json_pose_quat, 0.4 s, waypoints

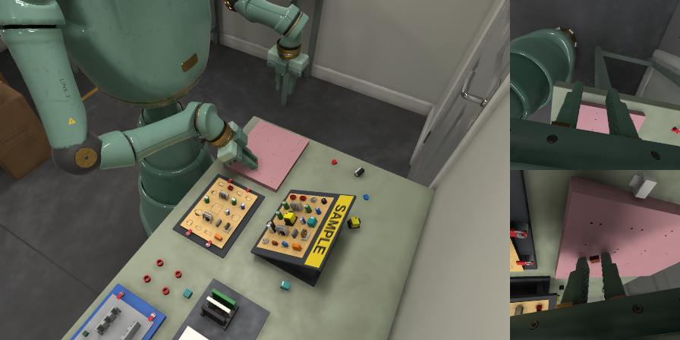R 337 -17 833, 54 30 -79, -50 87 -1, 17. L 301 240 907, 0 0 -100, 100 0 0, 30. Base. Camera 650 -555 1585, -30 54 -79, 86 51 1
{"right": {"position": [0.337, -0.017, 0.833], "rotation": [0.316, -0.245, 0.913, 0.082], "gripper": 0.017}, "left": {"position": [0.301, 0.240, 0.907], "rotation": [0.001, 0.708, 0.706, 0.000], "gripper": 0.030}, "base": [0.000, 0.000, 0.000]}

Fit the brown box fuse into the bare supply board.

{"right": {"position": [0.339, -0.017, 0.837], "rotation": [0.296, -0.247, 0.920, 0.076]}}
